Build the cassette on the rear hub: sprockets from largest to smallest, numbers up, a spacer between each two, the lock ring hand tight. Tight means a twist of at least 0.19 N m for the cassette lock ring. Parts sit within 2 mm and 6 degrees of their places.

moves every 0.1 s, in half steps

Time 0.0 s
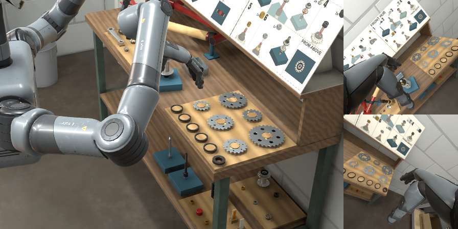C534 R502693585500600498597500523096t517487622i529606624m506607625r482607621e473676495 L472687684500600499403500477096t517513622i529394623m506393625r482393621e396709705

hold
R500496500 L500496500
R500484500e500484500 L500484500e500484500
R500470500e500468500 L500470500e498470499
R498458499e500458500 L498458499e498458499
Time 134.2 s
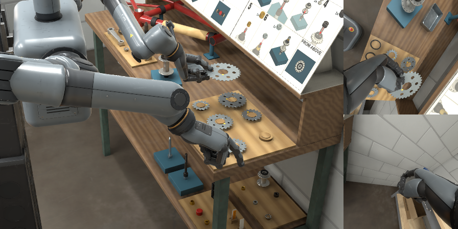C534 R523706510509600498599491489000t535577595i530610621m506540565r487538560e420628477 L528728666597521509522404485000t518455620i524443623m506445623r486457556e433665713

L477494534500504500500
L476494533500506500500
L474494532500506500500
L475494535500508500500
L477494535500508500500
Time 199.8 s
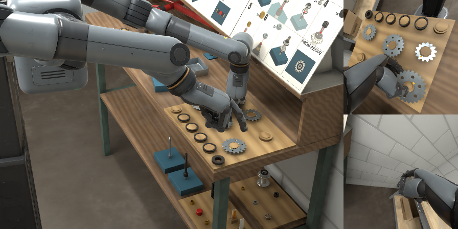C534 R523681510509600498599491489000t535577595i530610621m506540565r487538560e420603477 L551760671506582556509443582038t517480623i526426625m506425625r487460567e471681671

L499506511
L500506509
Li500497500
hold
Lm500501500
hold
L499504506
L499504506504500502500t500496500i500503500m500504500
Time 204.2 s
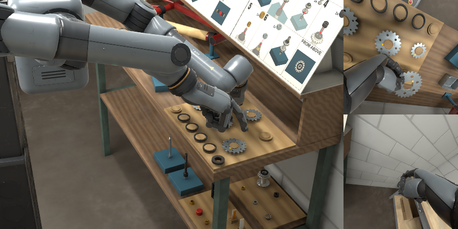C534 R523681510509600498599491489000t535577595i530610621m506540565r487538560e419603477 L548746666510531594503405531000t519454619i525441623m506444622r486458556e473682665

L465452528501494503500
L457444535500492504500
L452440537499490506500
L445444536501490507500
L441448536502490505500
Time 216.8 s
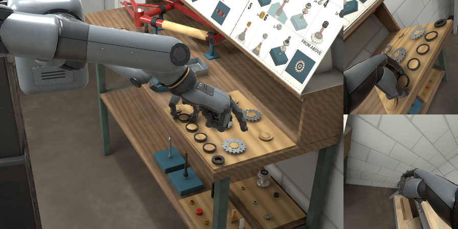C534 R523681510509600498599491489000t535577595i530610621m506540565r487538560e419604477 L510764650499600498400499502038t517484624i526430625m506430624r487460564e406699688

L502500501t500493499r500500497
L502500501
L502498501r500500497
hold
L502498501
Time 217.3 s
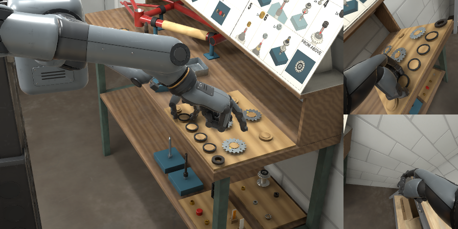C534 R523681510509600498599491489000t535577595i530610621m506540565r487538560e419604477 L510764650499600498400499502037t516485623i526431625m506432624r487460560e407699688

L502496501i500503499m500503499r500499499
L502492501
L502490501
L498490499
L498488499
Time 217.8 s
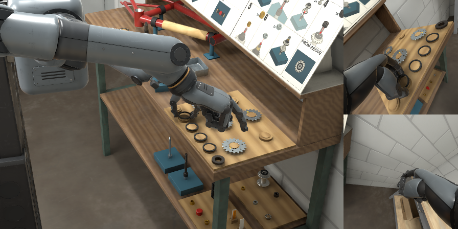C534 R523681510509600498599491489000t535577595i530610621m506540565r487538560e419604477 L511762650499600498400499502037t516485623i526431624m506431624r487459559e407698688

hold
hold
hold
L500484500
L499468502
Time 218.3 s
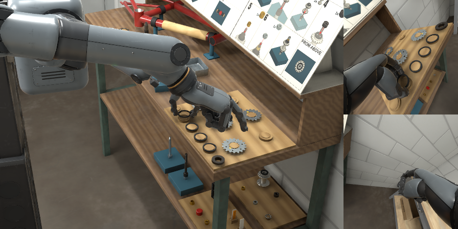C534 R523681510509600498599491489000t535577595i530610621m506540565r487538560e419604477 L510760650499600498400499502037t516485623i526431624m506431624r487459559e406698689

L498452508
L495440515e498470528
L492432527
L491432538
L487436551
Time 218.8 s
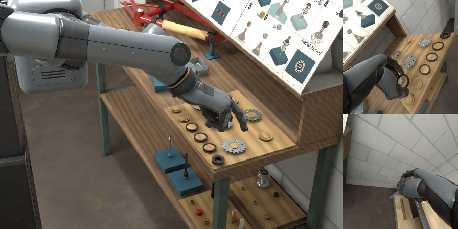C534 R523681510509600498599491489000t535577595i530610621m506540565r487538560e420603477 L509743656499600499400499502037t516485623i526431624m506431624r487459559e404689697

L483440558
L481450564t502492500i500503500r500499499
L482458567
L482468571
L480472575
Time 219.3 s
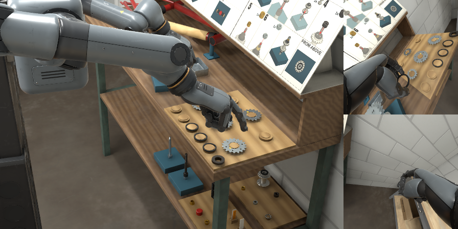C534 R523681510509600498599491489000t535577595i530610621m506540565r487538560e420603477 L505731671499600498400499502037t517485624i526430625m506431624r487458558e397672706

L480476579
L482480580e477424516
L479486581
L478490583
L479496581
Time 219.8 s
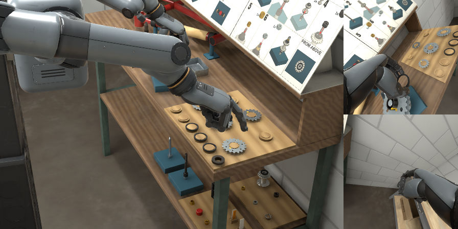C534 R523681510509600498599491489000t535577595i530610621m506540565r487538560e420602476 L499725695499600498400499502037t518484624i526430625m506431624r487458558e390653710

L480500579t499492499i500504499
L480510570502500501500
L484518557
L490522535
L495524515
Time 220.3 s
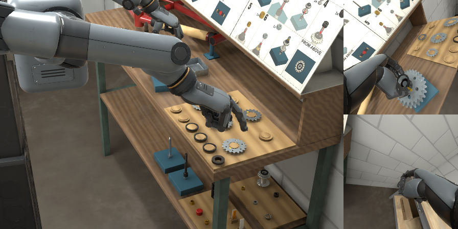C534 R523681510509600498599491489000t535577595i530610621m506540565r487538560e420602476 L495729712499600499400499503037t516484624i526430625m506431624r487458558e390645710

L498516504
hold
hold
hold
L500504500
L500508500
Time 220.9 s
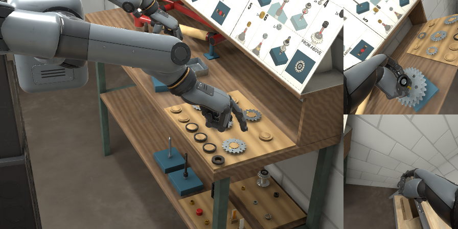C534 R523681510509600498599491489000t535577595i530610621m506540565r487538560e420602476 L495731712499600499400499502037t516484624i526430625m506431624r487458558e390647710

L500508500
L500506500
Lt502492499
L500502500
hold
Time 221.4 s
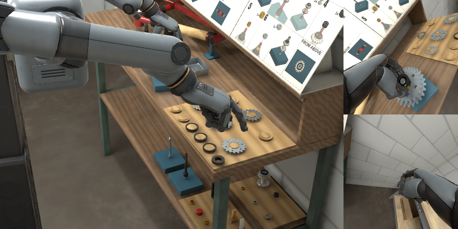C534 R523681510509600498599491489000t535577595i530610621m506540565r487538560e420602476 L495732712499600499400499502037t517484624i526430625m506431624r487458558e390648710

L498502499
hold
L501502498
hold
hold
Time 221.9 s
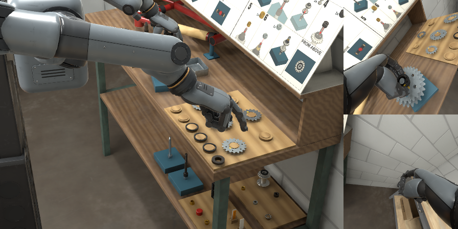C534 R523681510509600498599491489000t535577595i530610621m506540565r487538560e420602476 L495733712499600499400499502037t517484624i526430625m506431624r487458558e390649710

L500502500
L502502501
hold
L500502500t500493499
hold
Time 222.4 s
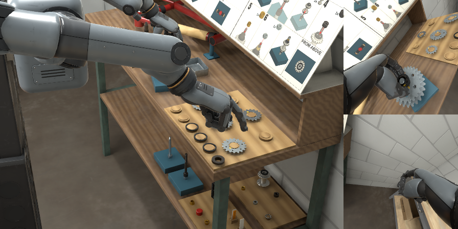C534 R523681510509600498599491489000t535577595i530610621m506540565r487538560e420602476 L495733712499600499400499502037t517484624i526430625m506431624r487458558e390649710

L500500500
hold
hold
L500502500
L500504500
L498506499
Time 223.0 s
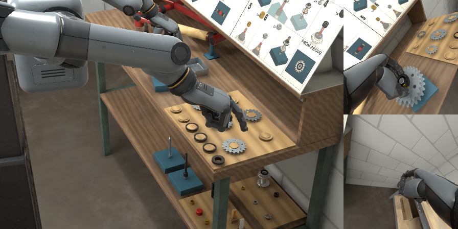C534 R523681510509600498599491489000t535577595i530610621m506540565r487538560e420602476 L495734712499600499400499502037t517485623i526430625m506431624r487458558e390650710

hold
L500502500
hold
hold
hold
Lt500496500i500502500m500502500
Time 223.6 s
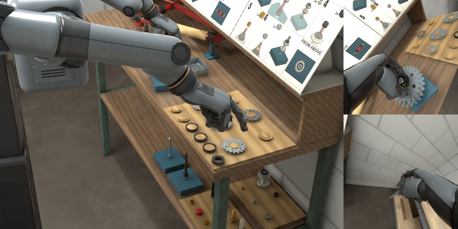C534 R523681510509600498599491489000t535577595i530610621m506540565r487538560e420602476 L495734712499600499400499502037t517484623i526430625m506431624r487458558e390650710

Lt500501500i500501500m500501500
Li500499500m500499500
Lt500501500i500498500m500498500
Lt500502500i500497500m500497500
Lt500503500i500497500m500497500
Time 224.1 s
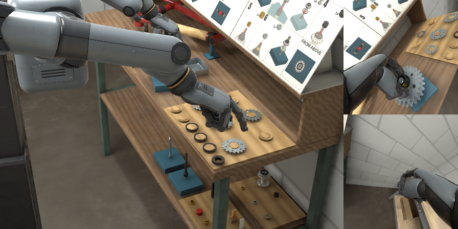C534 R523681510509600498599491489000t535577595i530610621m506540565r487538560e420602476 L495734712499600499400499502043t517487624i526428625m506428625r487458558e390650710

Lt500504500i501492500m500491500r500501503
Lt500501500r500501505
Lt500498500r500501505
Lr500501505
L500498500t501500500i500497500m500498500r500501504
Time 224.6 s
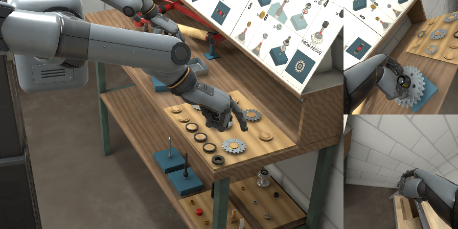C534 R523681510509600498599491489000t535577595i530610621m506540565r487538560e420602476 L495734712499600499400499502051t517487624i527420625m506420625r487459564e390650710

L500494500t500501500i500498500m500498500
L500490500t500503500i500496500m500496500
L500482500r500500501
L502476501t500505500i500496500m500495500
L503474499i500497500
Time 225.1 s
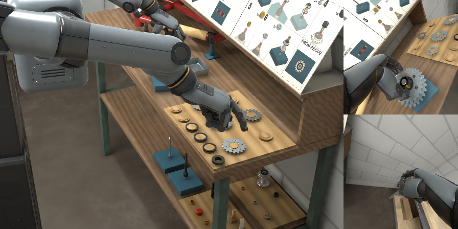C534 R523681510509600498599491489000t535577595i530610621m506540565r487538560e420602476 L495731712499600499400499502059t517491624i527416625m506415625r487460567e390647710

L501478498
hold
Li500499500
hold
hold
L508494488500494500500t500502500i500498500m500498500
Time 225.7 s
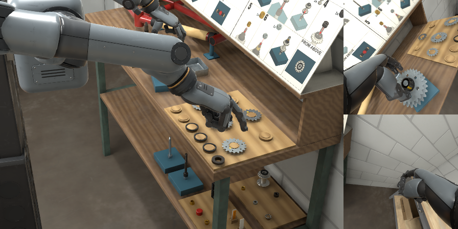C534 R523681510509600498599491489000t535577595i530610621m506540565r487538560e420602476 L495728712499600499400499502064t517494624i527413625m506413625r487460567e390644711

L516490472500488500500t500503500i500497500m500497500
L524492458500482500500t500504500i500496500m500496500
L532498447500476500500
L543506438500472500500t500505500i500495500m500495500
L550514433500470500500t500503500i500497500m500497500
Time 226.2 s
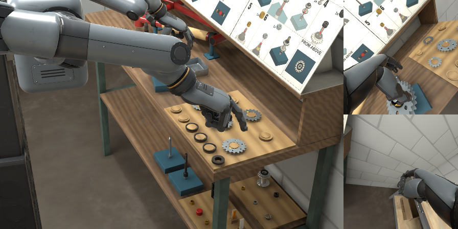C534 R523681510509600498599491489000t535577595i530610621m506540565r487538560e420602476 L504728698499600498402498481076t517499624i528407625m506407625r487460567e392660709

L553520430500468500500t500506500i501495500m500494500
L553524430500468500500t500503500i500497500m500497500
L551528429501468498500t500505500i501495500m500495500
L548530427501468498500
L544530426500470500500t500505500i500495500m500494500e572572457
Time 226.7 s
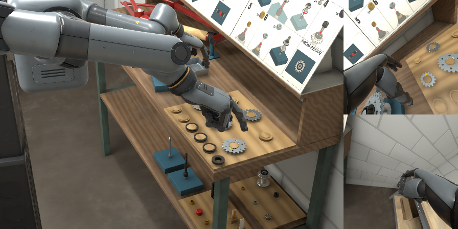C534 R523681510509600498599491489000t535577595i530610621m506540565r487538560e420602476 L517735678499600498413498452089t516506624i528400625m506401625r487460567e408686699

L543530428500472500500i500498500m500497500
L542534429500472500500t500505499i500496499m500495500
L541538429500472500500t500502500i500499500m500498500
L541540429500474500500t501504499i500496499m500496500
L540542430500476500500
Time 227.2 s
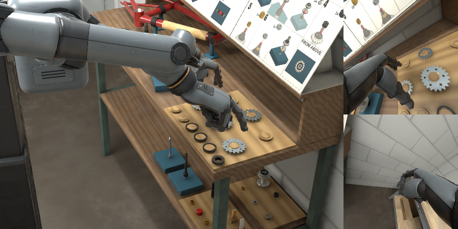C534 R523681510509600498599491489000t535577595i530610621m506540565r487538560e420603477 L529745659500600498428498430096t517512622i529395624m506395625r487460567e427701683

L541546433500476500500e562522439
L542548436500478500500
L537544445500482500500
L527542457500486500500
L517536473501492498500
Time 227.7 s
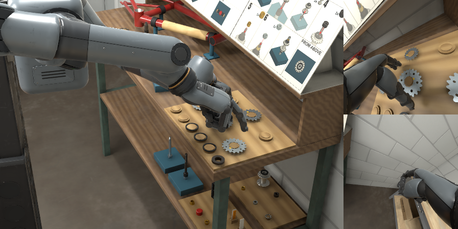C534 R523681510509600498599491489000t535577595i530610621m506540565r487538560e420603477 L538757644499600498441498419096t517513622i529395624m506394625r487460567e442705666

L509530486499496497500
L503518495
hold
L500500500500500500500
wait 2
L497500501
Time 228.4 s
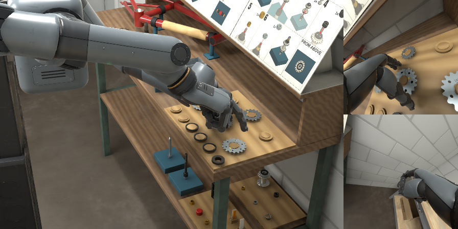C534 R523681510509600498599491489000t535577595i530610621m506540565r487538560e420603477 L539760642500600498443498418096t517513622i529395624m506394625r487460567e443706664

L496504503
L496508503
L498512504
L499512502
L499510502
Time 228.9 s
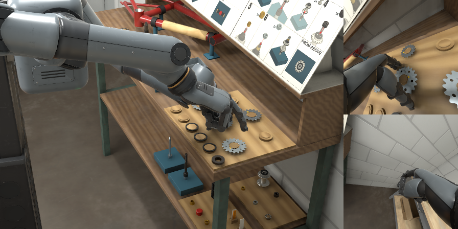C534 R523681510509600498599491489000t535577595i530610621m506540565r487538560e420603477 L538762643500600498443498418096t517513622i529395624m506394625r487460567e443706664

L500508500
L500506500499500502500
hold
hold
hold
Lt500495502i500505501m500505500
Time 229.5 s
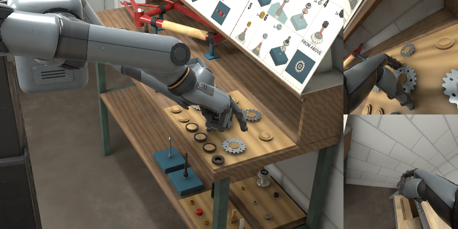C534 R523681510509600498599491489000t535577595i530610621m506540565r487538560e420603477 L538764643499600498443498418096t517513622i529395624m506393625r487460567e443706663

hold
Li500504500
L500502500t499495501i500497499m500505500
Lt499493500m500505500
Lm500505500
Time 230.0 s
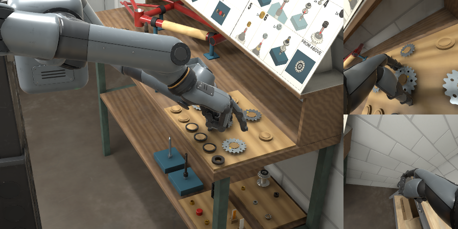C534 R523681510509600498599491489000t535577595i530610621m506540565r487538560e420603477 L539764643500600498443498418089t517505624i528400626m506398624r487460567e443706663

Lt500496500m500506500
Lt500495500m500506500
Lt500494500m500506500
Lt500497501i500499500m500502501
Lt500494501i500501501m500504501r500500498
Lt500490501i500503501m500505501r500500497
Lm500506501r500500497
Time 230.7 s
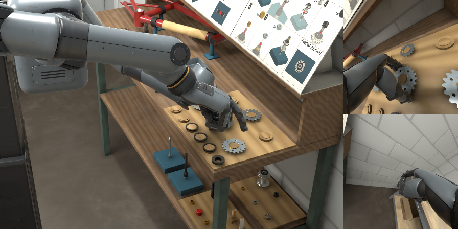C534 R523681510509600498599491489000t535577595i530610621m506540565r487538560e420603477 L538764643499600498443498418083t517500624i528400625m506402624r487460566e443706663

Lm500506500r500500497
Lr500500497
Lr500500497
Lt501492501r500500497
hold
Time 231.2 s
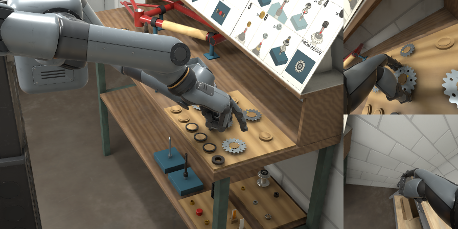C534 R523681510509600498599491489000t535577595i530610621m506540565r487538560e420603477 L538764643499600498443498418082t516499624i528400626m506402624r487460560e443706663

Lr500499497
L501502503
L501500503
Lr500499499
L499498502
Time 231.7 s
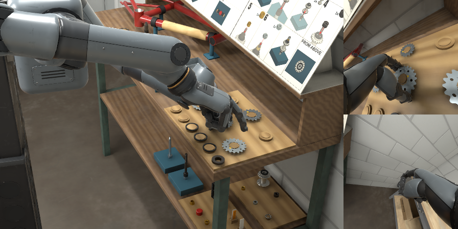C534 R523681510509600498599491489000t535577595i530610621m506540565r487538560e420603477 L538764643499600497442497418082t517500624i528400626m506403624r487458557e443706663

hold
hold
L500498500
hold
hold
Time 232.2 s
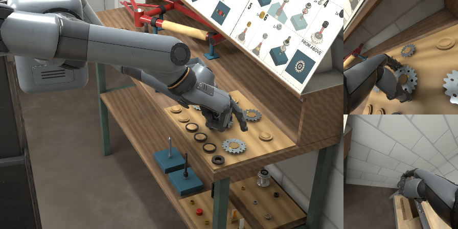C534 R523681510509600498599491489000t535577595i530610621m506540565r487538560e420603477 L538763643499600497443497418080t517498624i528401626m506403624r487458557e443706664

L500504500t500497500i500501500m500503500
L500506500501500498500t500501500i500499500m500499500
L499506497t500501500
L497506496t500501500i500497499m500498500
L497504496t500501500i500497499m500498500
L497502496t500502500i500497499m500497500
